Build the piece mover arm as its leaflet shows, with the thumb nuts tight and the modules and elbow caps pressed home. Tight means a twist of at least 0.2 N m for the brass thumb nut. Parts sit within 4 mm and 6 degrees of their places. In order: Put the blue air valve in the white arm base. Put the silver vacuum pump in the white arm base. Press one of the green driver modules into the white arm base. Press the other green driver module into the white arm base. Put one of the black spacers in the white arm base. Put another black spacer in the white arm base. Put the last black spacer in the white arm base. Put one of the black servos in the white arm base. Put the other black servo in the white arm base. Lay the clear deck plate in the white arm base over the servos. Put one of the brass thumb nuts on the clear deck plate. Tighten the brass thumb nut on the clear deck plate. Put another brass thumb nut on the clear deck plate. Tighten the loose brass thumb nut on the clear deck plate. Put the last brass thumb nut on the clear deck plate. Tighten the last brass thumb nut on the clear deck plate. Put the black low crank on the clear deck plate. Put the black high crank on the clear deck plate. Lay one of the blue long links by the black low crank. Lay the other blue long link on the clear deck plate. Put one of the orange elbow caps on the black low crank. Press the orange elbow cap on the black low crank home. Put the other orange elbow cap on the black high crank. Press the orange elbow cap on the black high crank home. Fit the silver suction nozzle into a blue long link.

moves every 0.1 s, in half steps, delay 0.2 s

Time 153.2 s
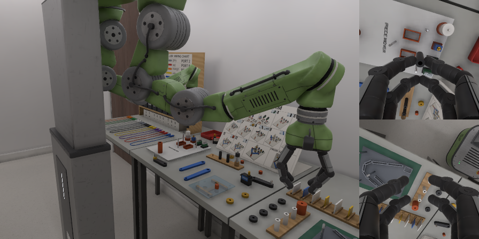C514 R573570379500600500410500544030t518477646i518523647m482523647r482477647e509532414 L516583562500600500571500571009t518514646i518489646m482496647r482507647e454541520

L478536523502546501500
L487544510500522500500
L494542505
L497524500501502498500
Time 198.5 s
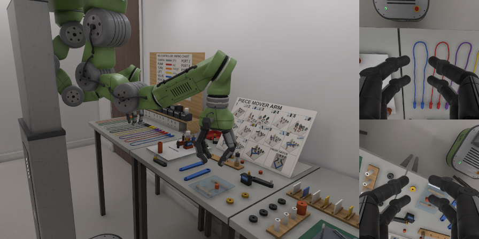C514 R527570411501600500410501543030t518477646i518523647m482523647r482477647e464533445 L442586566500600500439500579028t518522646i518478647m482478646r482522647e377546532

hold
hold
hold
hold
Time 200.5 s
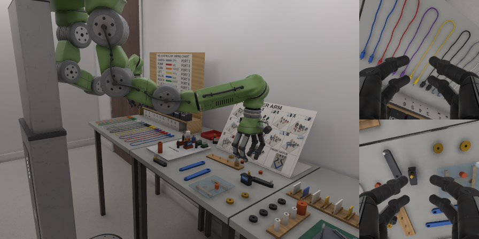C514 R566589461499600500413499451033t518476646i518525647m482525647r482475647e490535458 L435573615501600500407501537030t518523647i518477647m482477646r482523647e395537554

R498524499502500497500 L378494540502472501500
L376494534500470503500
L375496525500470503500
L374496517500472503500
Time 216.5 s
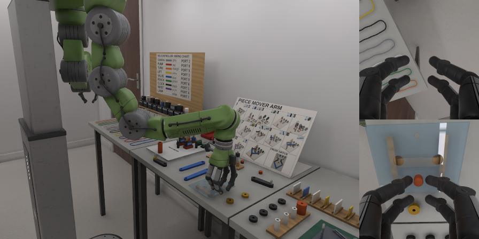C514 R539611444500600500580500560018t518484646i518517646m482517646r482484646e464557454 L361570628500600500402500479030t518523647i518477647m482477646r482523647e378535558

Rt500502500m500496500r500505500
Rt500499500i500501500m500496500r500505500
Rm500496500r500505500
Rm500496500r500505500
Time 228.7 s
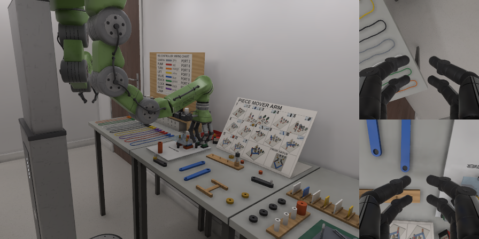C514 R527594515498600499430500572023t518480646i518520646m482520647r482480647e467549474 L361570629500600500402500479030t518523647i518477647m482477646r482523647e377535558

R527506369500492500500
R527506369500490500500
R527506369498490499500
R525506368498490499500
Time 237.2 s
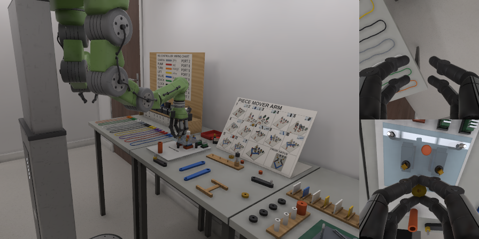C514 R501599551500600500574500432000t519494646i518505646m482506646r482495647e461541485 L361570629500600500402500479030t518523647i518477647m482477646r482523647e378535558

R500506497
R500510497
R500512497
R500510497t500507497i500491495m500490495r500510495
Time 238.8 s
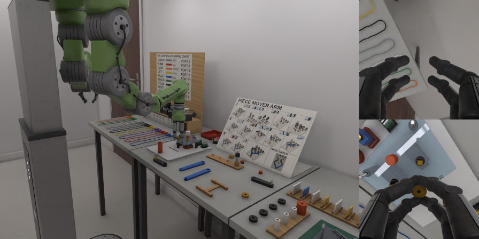C514 R501601550500600500487500401000t519495646i518502645m482504647r482498645e461545485 L361570629500600500402500479030t518523647i518477647m482477646r482523647e378535558

R500498497500620500500
R501498498500620500500
R501498498500620500500m500475485
R500498497500618500500
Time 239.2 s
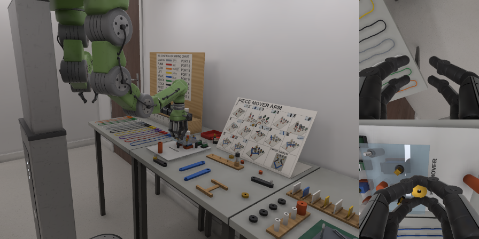C514 R501602550500600500417500444000t519496646i518502645m482505647r482498645e461547485 L361570629500600500402500479030t518523647i518477647m482477646r482523647e378535558

R498500499502618501500
R498500499502620501500r500521488
R501500498500620500500
R501498498500620500500
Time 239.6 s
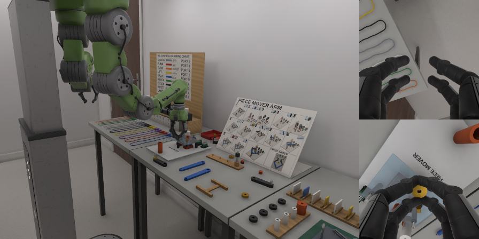C514 R501602550500600500403500525000t519496646i518502646m482506647r482499645e461549485 L361570629500600500402500479030t518523647i518477647m482477646r482523647e378535558

R500498497500620500500
R500498497500620500500
R498500499500618500500
R500500500500620500500
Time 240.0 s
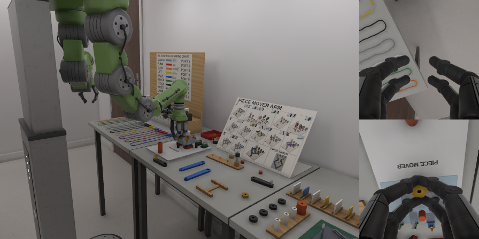C514 R501602550500600500455500589000t519495646i518502646m482506647r482499645e461551485 L361570629500600500402500479030t518523647i518477647m482477646r482523647e378535558

R501498498501620498500
R500498497503612500500
R498498499502572501500
hold
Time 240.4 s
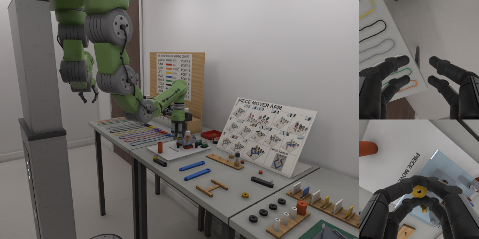C514 R501602550500600500538500593000t519495646i518502645m482507648r482499645e461553486 L361570629500600500402500479030t518523647i518477647m482477646r482523647e378535558

R500500497500504500500t499514492i500481489m500475486r500517490
Rt499516492i500479488m500473484r500520489
Rt500512495i500485492m500479489r500514493
R500496497500500500500t500512494m500478488
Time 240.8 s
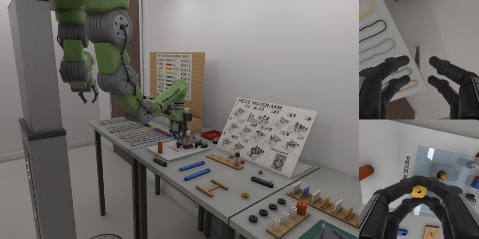C514 R501602550500600500565500576000t519495646i518502645m482508648r482499645e461553486 L361570629500600500402500479030t518523647i518477647m482477646r482523647e378535558

R500490497r500515493
R501486498500492500500i500486492m500479489r500514493
R500488497500450500500i500484491m500478488r500515492
R500494497500406500500t499513494m500477488r500516492
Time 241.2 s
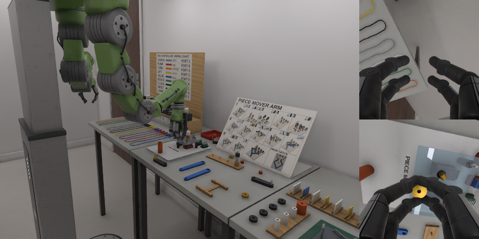C514 R501601550500600500565500576000t519495647i518502645m482508648r482498645e461553486 L361570629500600500402500479030t518523647i518477647m482477646r482523647e378535558

R500498497500380500500t499514493i500482491m500476487r500517491
R500498497500374500500t499516492i500480489m500473485r500519489
R500498497500374500500t500516491i500480488m500473484r500520488
R500498497500374500500i500480488m500474485r500519489
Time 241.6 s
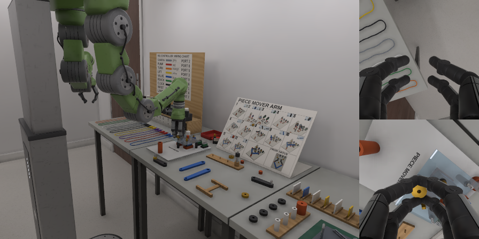C514 R501600551500600500516500599000t519495647i518502645m482508648r482498645e461552486 L361570629500600500402500479030t518523647i518477647m482477646r482523647e378535558

R500500497500374500500r500518490
R500500497500374500500i500479488m500474485r500519489
R500498500500374500500i500478487m500473484r500520488
R498498499501374498500t500517491
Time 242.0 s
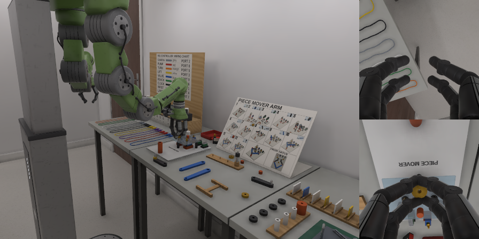C514 R501600550500600500432500574000t519495647i518502645m482507648r482500644e461550485 L361570629500600500402500479030t518523647i518477647m482477646r482523647e378535558

R500498497501374498500r500520489
R500498497500374500500
R500498497500374500500
R500498497500374500500t499518490i500479488m500472484r500519489
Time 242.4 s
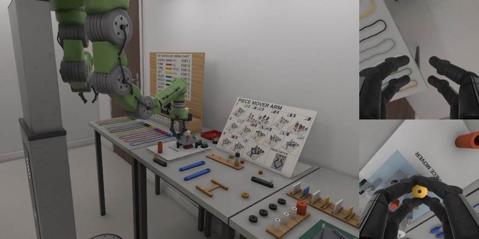C514 R501600551500600500400500493000t519494647i518502645m482508648r482500644e461548485 L361570629500600500402500479030t518523647i518477647m482477646r482523647e378535558

R500500497501374498500t499517491r500519490
R500500497500372500500t499517490i500478487m500471483r500520488
R500498497500372500500t500517491i500480488m500472484r500519489
R500498497500374500500t500518490i500479487m500471483r500520488
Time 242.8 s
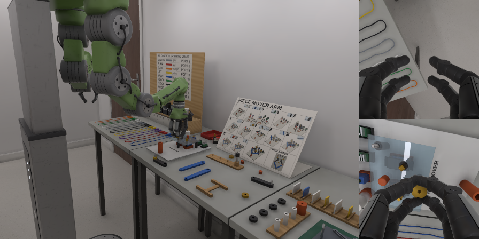C514 R501600551500600500443500418000t519494647i518501645m482508648r482500644e461546485 L361570629500600500402500479030t518523647i518477647m482477646r482523647e378535558

R500498497501374498500i500479488
R500498497501374498500i500479488
R500498497500376500500
R500500497500384500500
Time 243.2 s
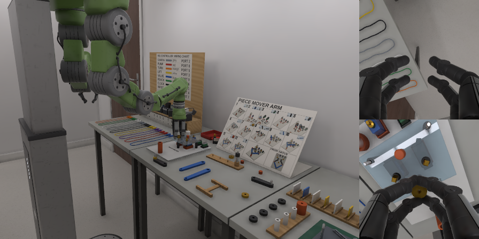C514 R501600551500600500530500405000t519494647i518501645m482508648r482500644e461544485 L361570629500600500402500479030t518523647i518477647m482477646r482523647e378535558

R500508497500424500500e500482500 Le500502500
R500512497500476500500
R500508500502544501500
R500504497502594501500
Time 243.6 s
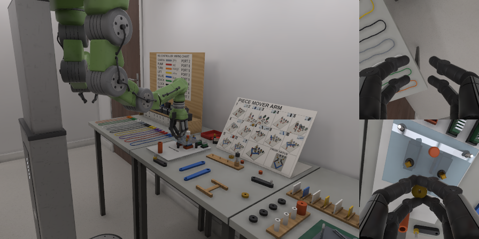C514 R501600550500600500587500451000t519492647i518502645m482508648r482500644e461541485 L361570629500600500402500479030t518523647i518477647m482477646r482523647e378535558

R500498497501620498500
R500498497500626500500r500519489
R500500497500628500500
R501498498500626500500
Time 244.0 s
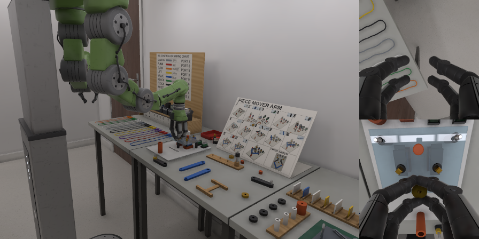C514 R501602550500600500551500414000t519492647i518502645m482507648r482500644e461542484 L361570629500600500402500479030t518523647i518477647m482477646r482523647e377535558

R498500499500626500500
R500500497500626500500
R500498497500626500500
R500498497500626500500
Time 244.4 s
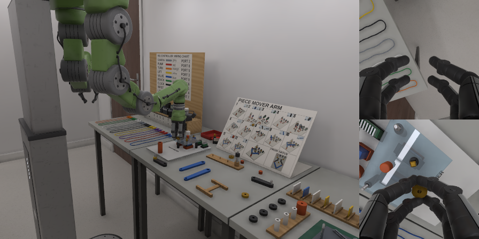C514 R501602551500600500464500407000t519492647i518502645m482508648r482500644e461545485 L361570629500600500402500479030t518523647i518477647m482477646r482523647e378535558

R498498499500626500500
R500500497500626500500t500513493i500487493m500480489r500511494
R498498499502626501500t500512495i500489495m500482491r500509496
R500498500502628501500t500518491i500480489m500473485r500518491
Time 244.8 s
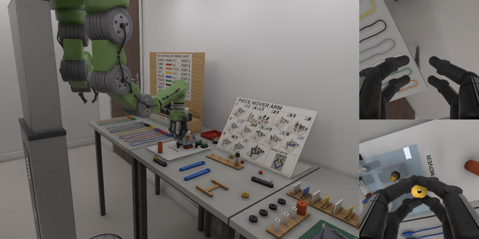C514 R501602550500600500405500470000t519492647i518502645m482508648r482500644e461547485 L361570629500600500402500479030t518523647i518477647m482477646r482523647e378535558

R501498498500626500500t499520490i500478488m500471483r500520489
R501498498500626500500i500480488
R500498497500626500500t499517491i500480489m500472484
R500500497500626500500t500518490i500479488m500471483
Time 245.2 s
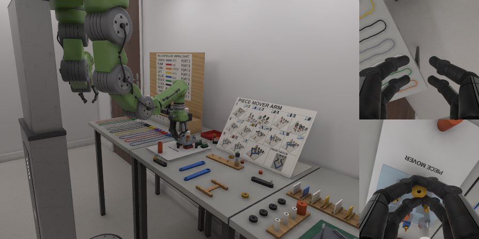C514 R501602550500600500417500556000t519494647i518501645m482509649r482500644e461549485 L361570629500600500402500479030t518523647i518477647m482477646r482523647e378535558

R501500498500626500500t500516491i500483490m500474485r500517491
R500500497500626500500i500482490m500473485
R500498497501626498500t500519490i500480488m500471483r500520489
R500498497503618500500
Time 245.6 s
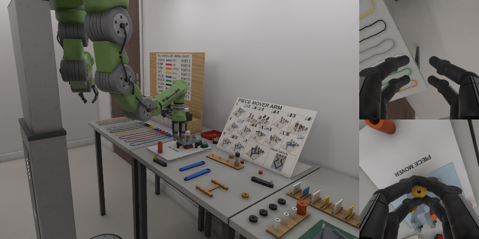C514 R501602550500600500492500600000t519493647i518501645m482509649r482500644e461551485 L361570629500600500402500479030t518523647i518477647m482477646r482523647e377535558

R498498499502576501500
R500498500500530500500
hold
R500500497500500500500t500515493i500486493m500477489r500513494
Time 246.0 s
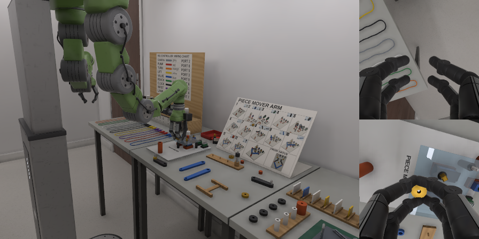C514 R501602550500600500563500577000t519493648i518501645m482509649r482500644e461552485 L361570629500600500402500479030t518523647i518477647m482477646r482523647e378535558

R500498497t500512494i500489495m500480490r500511495
R500490497i500489495r500510495
R500484497500492500500t499512495i500490496m500481491r500509496
R500488497500450500500t499512494i500488494m500480490r500511495
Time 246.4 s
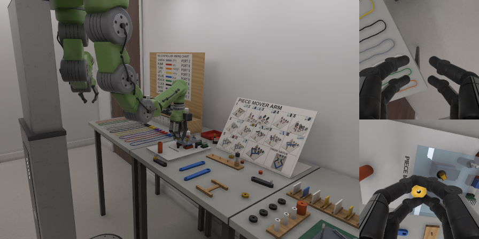C514 R501602550500600500565500576000t519493648i518501645m482509649r482500644e461552486 L361570629500600500402500479030t518523647i518477647m482477646r482523647e377535558

R500494497500404500500t499511495i500490495m500482491r500509496
R500498497500380500500i500491495
R500498497500374500500t500516491i500481489m500473485r500518490
R500500497500372500500t500517490i500479488m500471483r500520489
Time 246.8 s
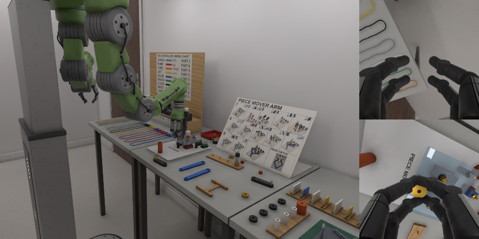C514 R501600551500600500536500593000t518494647i518501645m482509649r482499644e461551486 L361570629500600500402500479030t518523647i518477647m482477646r482523647e378535558

R500498497500374500500t500513493i500484492m500476488r500514493
R500500497500374500500t500518490i500478487m500470482r500520488
R498498499500374500500
R500498497500374500500t500516492i500482490m500473485r500516491
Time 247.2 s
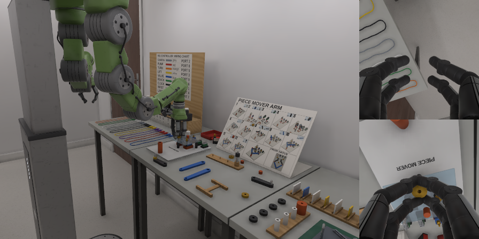C514 R501600550500600500450500587000t519494647i518501645m482509649r482500644e461550485 L361570629500600500402500479030t518523647i518477647m482477646r482523647e378535558

R500498497500374500500
R500498497500374500500m500474486
R500498497501372498500t500514493i500484492m500476487r500514493
R500500497501374498500
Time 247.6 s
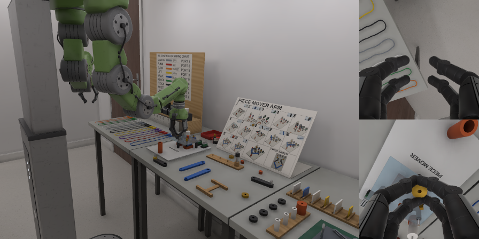C514 R501600550500600500401500515000t519494647i518501645m482509649r482500644e461548485 L361570629500600500402500479030t518523647i518477647m482477646r482523647e378535558

R500500497500374500500i500485492m500477488r500513494
R500498497500374500500t500513493i500486493m500478489r500512494
R501498498500374500500
R500498497501374498500t499515493i500484492m500477488r500513494
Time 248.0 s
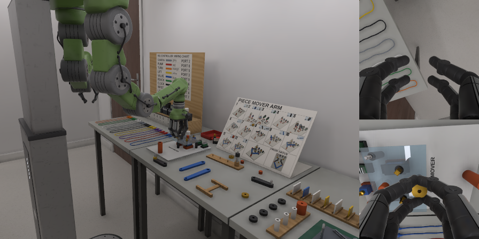C514 R501600550500600500427500432000t519493648i518502646m482509649r482500644e461546485 L361570629500600500402500479030t518523647i518477647m482477646r482523647e378535558

R500498497501374498500t499516492i500482491m500475487r500515493
R498498499500374500500i500483491
R498498499500374500500t500515492m500477488r500514493
R500500497500374500500i500484492
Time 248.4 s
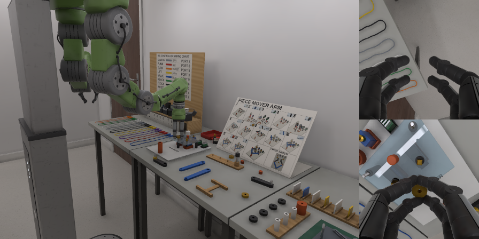C514 R501600550500600500507500400000t518493648i518503646m482509649r482500644e461544485 L361570629500600500402500479030t518523647i518477647m482477646r482523647e378535558

R500500497500382500500i500484491
R500506497500424500500t500516492i500482491m500475487r500515492
R500512497500478500500t500517491i500482490m500474486r500516491
R500510497500544500500i500481490
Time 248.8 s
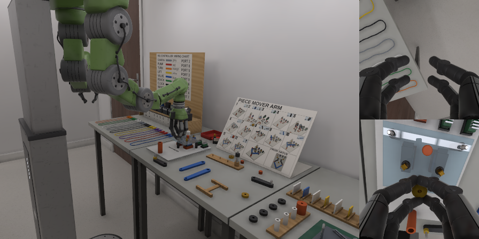C514 R501600551500600500581500442000t519493648i518503646m482509649r482500644e461541485 L361570629500600500402500479030t518523647i518477647m482477646r482523647e378535558

R501504498503596500500
R501498498503622500500
R501498498500626500500
R501498498500626500500
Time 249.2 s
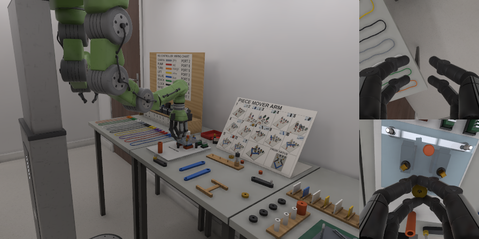C514 R501602550500600500569500427000t519493648i518502645m482509649r482500644e461542485 L361570629500600500402500479030t518523647i518477647m482477646r482523647e378535558

R500500497500626500500
R500500497500626500500
R500498497500626500500
R500498497500626500500
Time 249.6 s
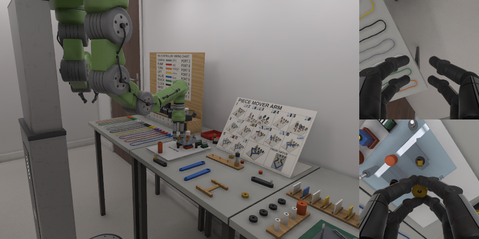C514 R501602550500600500486500401000t519493648i518502646m482509649r482500644e461545485 L361570629500600500402500479030t518523647i518477647m482477646r482523647e377535558

R498498499500626500500
R498498499500626500500
R498500499500626500500
R498500499502626501500
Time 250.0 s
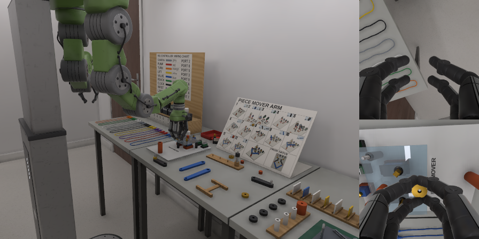C514 R501602550500600500414500450000t519493648i518502645m482509649r482500644e461547485 L361570629500600500402500479030t518523647i518477647m482477646r482523647e378535558

R501498498502626501500
R501498498500626500500m500473485r500516491
R500498500500626500500t499517492i500482490r500517491
R500498500500626500500
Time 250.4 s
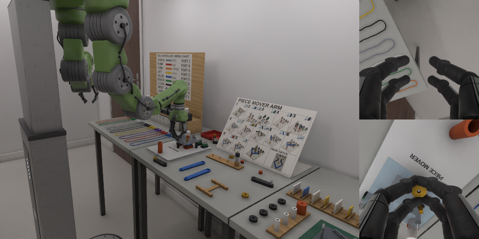C514 R501602550500600500407500536000t519494647i518501645m482509649r482500644e461549485 L361570629500600500402500479030t518523647i518477647m482477646r482523647e378535558

R501498498500626500500t500516492i500483491m500474486r500516492
R501498498500626500500t500514493i500486493m500477489r500513494
R501498498501626498500t500512494i500489494m500480490r500511495
R500498497501628498500m500479490
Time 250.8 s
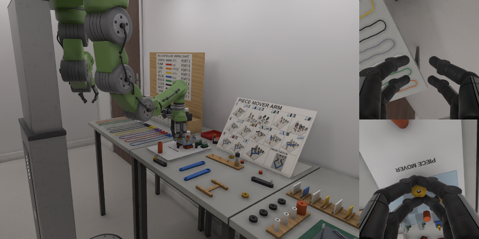C514 R501602550500600500470500595000t519494648i518500645m482509649r482500644e461551485 L360570629500600500402500479030t518523647i518477647m482477646r482523647e377535558

R500498497502620501500t500514493i500487493m500478489r500512494
R500498497502576501500m500477488r500513493
R498498499500530500500t499514493
Rt499515493i500486493r500514493
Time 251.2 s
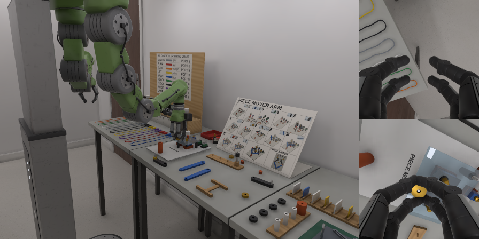C514 R501602550500600500554500584000t519493648i518501645m482509649r482500645e461552485 L361570629500600500402500479030t518523647i518477647m482477646r482523647e377535558

Ri500485492m500476487
Ri500485492
R501488498t500512494i500488494m500479490r500511495
R501482498502492501500i500489494m500480490
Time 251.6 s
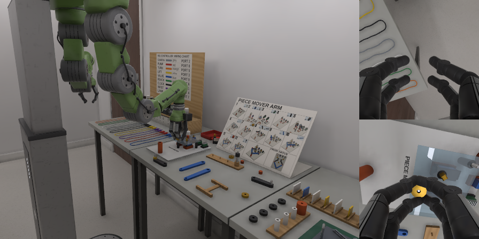C514 R501602550500600500565500576000t518494648i518501645m482509649r482500644e461552486 L361570629500600500402500479030t518523647i518477647m482477646r482523647e377535558

R500484497500450500500r500510495
R498494496500404500500t500512494i500489494m500481490
R500498497500380500500t500514493i500485493m500478489r500512494
R500500497500376500500t500516492i500483491m500476487r500515492
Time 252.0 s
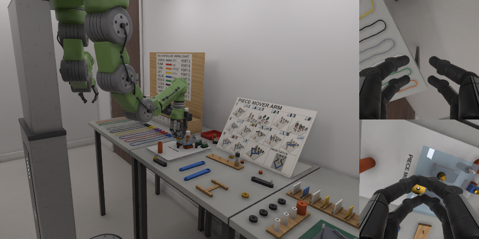C514 R501600550500600500546500589000t519493648i518503645m482509649r482500645e461552486 L360570629500600500402500479030t518523647i518477647m482477646r482523647e377535558

R500500497500374500500i500482491m500475487
R500498497500372500500i500483491m500476487
R500498497500372500500
R500500497500374500500t500513493i500486493m500479489r500511494
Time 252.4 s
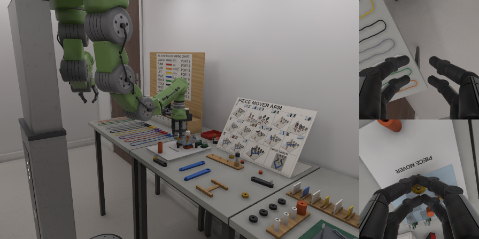C514 R501600551500600500460500592000t519493648i518502645m482509649r482500644e461550486 L361570629500600500402500479030t518523647i518477647m482477646r482523647e378535558

R500500497501374498500t500508496i500494498m500487494r500504499
R500500497501374498500t500504497i500499499m500492496r500499500
R500498497500374500500
R498498499500374500500i500498499
